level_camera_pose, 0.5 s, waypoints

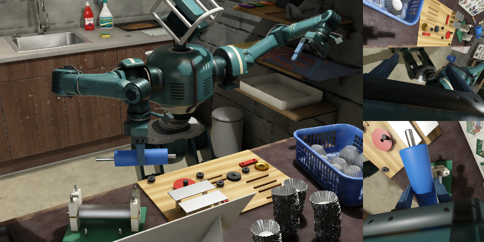R -119 630 1122, 1 100 0, 7 0 -100, 47. L 479 505 1624, -51 79 -35, -72 -61 -32, 110. Base. Camera 851, 0 42 91, 100 0 0
R470658530501600500507500400047 L620626656449579465428439468110 B500500500

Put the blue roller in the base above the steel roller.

R445667518500600500499500400037
